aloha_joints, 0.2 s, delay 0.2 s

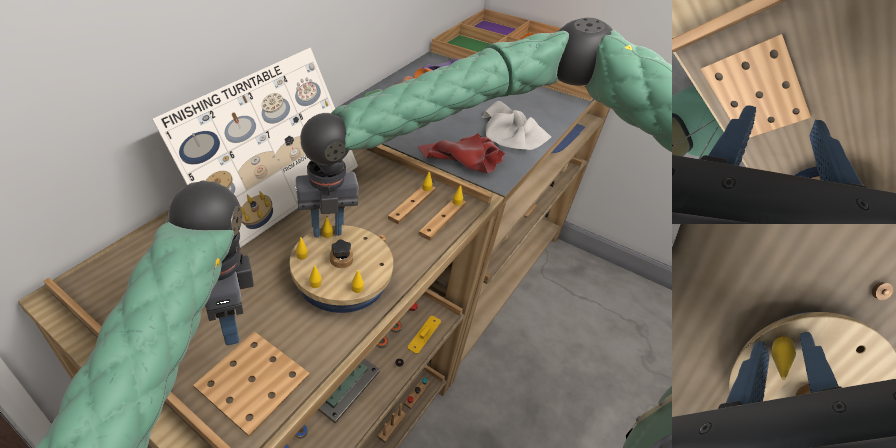R joints 96 15 -101 92 96 -80 106, 767 124 75, 0 0 -100, -50 -86 0, 33. L joints 78 71 -73 120 -91 97 -62, 643 402 133, 0 1 -100, 93 -36 -1, 55. Torso joints 629. Camera 162 564 761, 59 -45 -67, -61 -80 0
[1.361, 1.241, -1.266, 2.099, -1.588, 1.700, -1.090, 0.50, 1.684, 0.265, -1.768, 1.607, 1.667, -1.394, 1.851, 0.30, 0.629]

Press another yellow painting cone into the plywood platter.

[1.362, 1.242, -1.266, 2.100, -1.588, 1.700, -1.090, 0.50, 1.700, 0.269, -1.752, 1.610, 1.681, -1.412, 1.850, 0.30, 0.630]
